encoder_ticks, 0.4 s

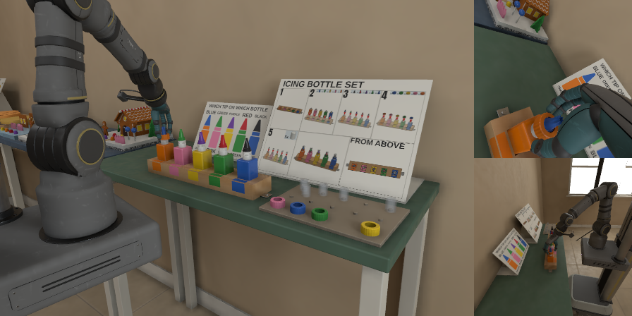R joints -30 2 7 121 0 20 0, 393 268 120, 0 0 -100, 80 60 0, 41, tips 13 12 105, 20 66 105, 6 66 105. Torso joints 510. Base. Camera -98 -661 329, 62 74 -28, 76 -65 -4
1710,2073,2131,3428,2045,2273,2050,41,13,12,105,20,66,105,6,66,105,510,0,0,2048

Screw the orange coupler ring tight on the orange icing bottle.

1852,2148,2172,3338,2515,2474,1207,42,12,11,105,20,66,105,6,66,105,510,0,0,2048
